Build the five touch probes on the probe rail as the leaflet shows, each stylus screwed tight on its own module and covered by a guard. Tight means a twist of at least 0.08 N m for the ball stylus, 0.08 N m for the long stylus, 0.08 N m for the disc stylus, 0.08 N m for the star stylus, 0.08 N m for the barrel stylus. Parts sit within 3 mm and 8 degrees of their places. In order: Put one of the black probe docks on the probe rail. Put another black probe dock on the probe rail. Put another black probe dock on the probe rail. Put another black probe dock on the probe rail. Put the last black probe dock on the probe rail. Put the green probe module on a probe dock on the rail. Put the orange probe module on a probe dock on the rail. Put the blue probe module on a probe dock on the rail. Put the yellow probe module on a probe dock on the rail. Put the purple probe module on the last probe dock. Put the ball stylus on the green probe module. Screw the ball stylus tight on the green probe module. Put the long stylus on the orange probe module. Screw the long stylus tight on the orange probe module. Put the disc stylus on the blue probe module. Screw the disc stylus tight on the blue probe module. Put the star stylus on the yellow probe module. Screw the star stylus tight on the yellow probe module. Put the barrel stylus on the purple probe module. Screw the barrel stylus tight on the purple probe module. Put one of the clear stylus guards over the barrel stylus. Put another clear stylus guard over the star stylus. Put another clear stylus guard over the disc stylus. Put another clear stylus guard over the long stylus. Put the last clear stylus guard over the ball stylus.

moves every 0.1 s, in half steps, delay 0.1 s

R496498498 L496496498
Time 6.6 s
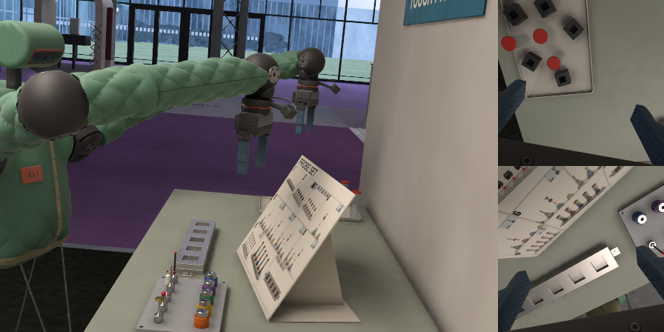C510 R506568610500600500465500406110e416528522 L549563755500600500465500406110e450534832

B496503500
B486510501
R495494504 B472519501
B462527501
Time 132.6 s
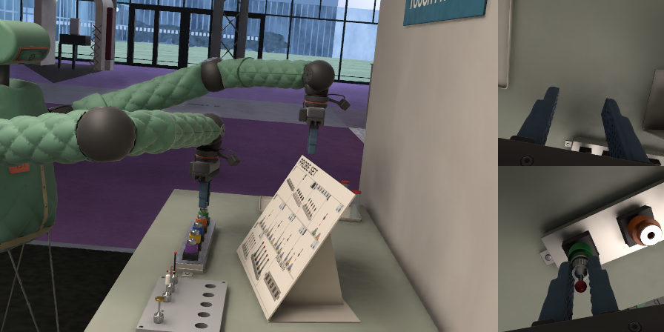C510 R477612690500600500470500405016e427546574 L550571706500600500496500400046e470524805

R497496500500614500500e500480510
R497496500502618499500
R496496498502616499500e498478507
R496496498500616500500
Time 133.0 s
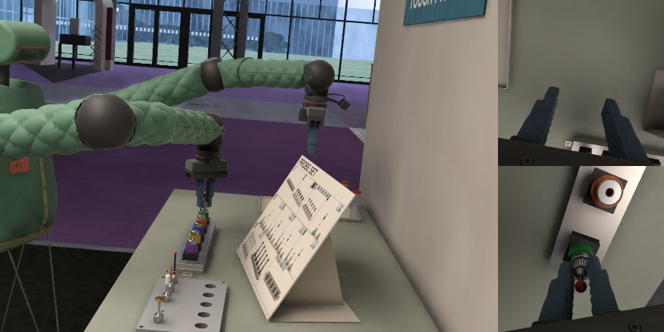C510 R477612690500600500410500457016e426540576 L550570706500600500496500400046e469524805

R497496500501616502500
R497498500501616502500e498476514
R496496498500618500500
R496496498500618500500
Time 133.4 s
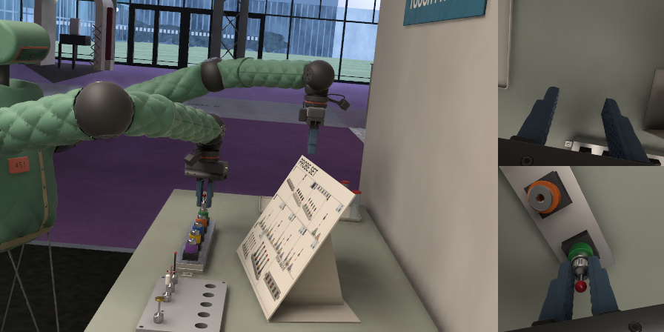C510 R477612690500600500407500538016e425533577 L550571706500600500496500400046e470524805

R497496500500618500500
R497498500500618500500e499468521
R497496500500616500500
R496496498500616500500
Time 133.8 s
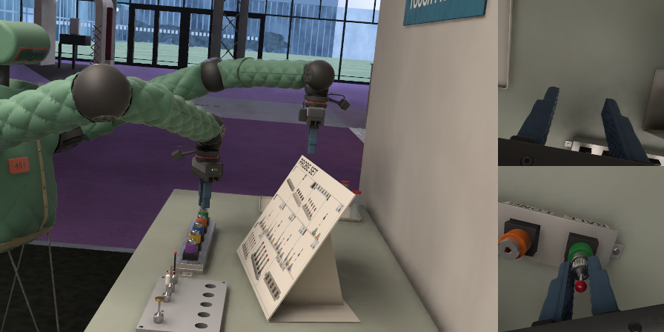C510 R477612690500600500467500594016e423525580 L550571706500600500496500400046e470524805

R496498498501616502500e496468524
R497498500501616502500
R497496500501618502500
R497496500500618500500
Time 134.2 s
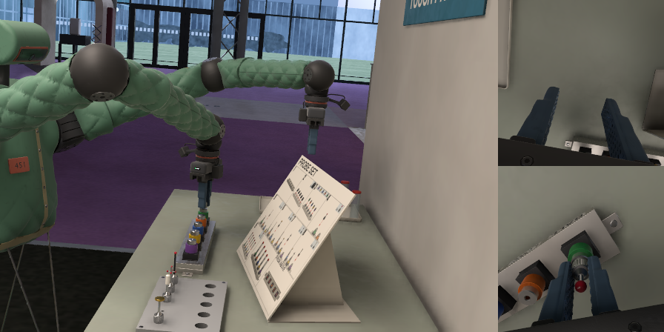C510 R477612690500600501548499588016e420515584 L550571706500600500496500400046e470524805

R497496500500618500500e493458536
R497496500500616500500
R497496500500610500500
R497498500500572500500
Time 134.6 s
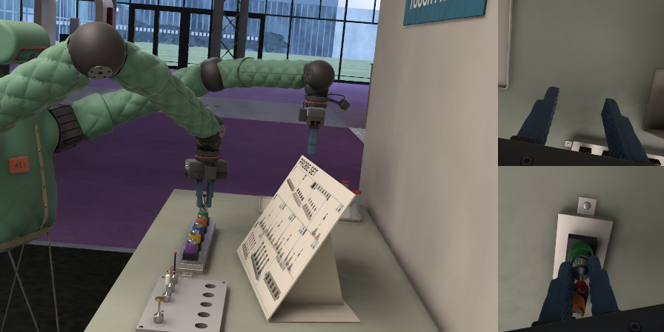C510 R477612690500600500597500524016e417504591 L550571706500600500496500400046e470524805

hold
hold
hold
R497496500500500500510
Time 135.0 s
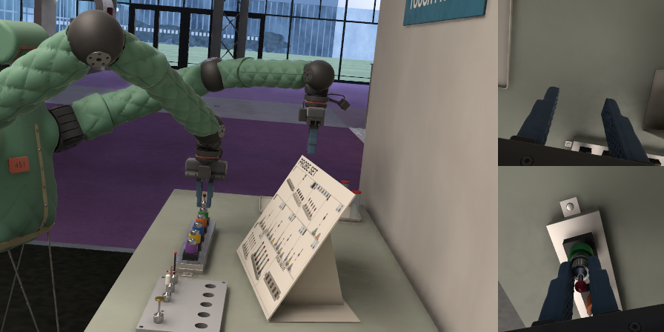C510 R477612690500600500600500492016e416500594 L550571706500600500496500400046e470524804

hold
hold
hold
R496498498502492499500
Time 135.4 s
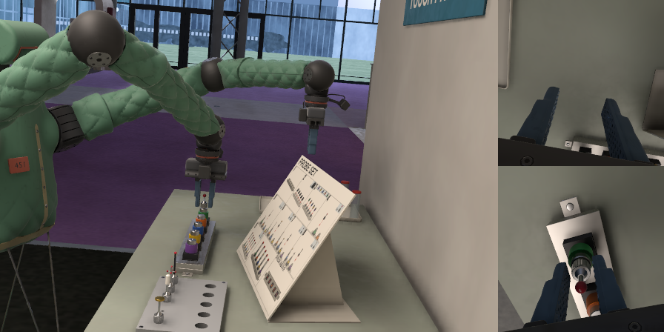C510 R477612690500600500600500492026e416500594 L550571707500600500496500400046e470524805

R498498497502454499500
R499498498500412500500
R499498498500388500500
R499498498500384500500e526566472
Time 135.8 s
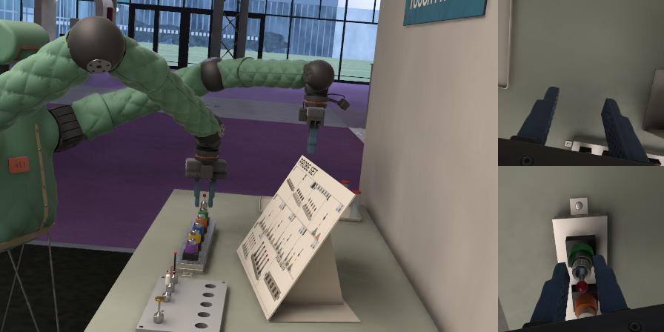C510 R477612690500600500597500523026e417505590 L550570707500600500496500400046e470524804

R497498500500382500500
R496496501500384500500
R496496498500386500500
R498498497502384499500e519556482
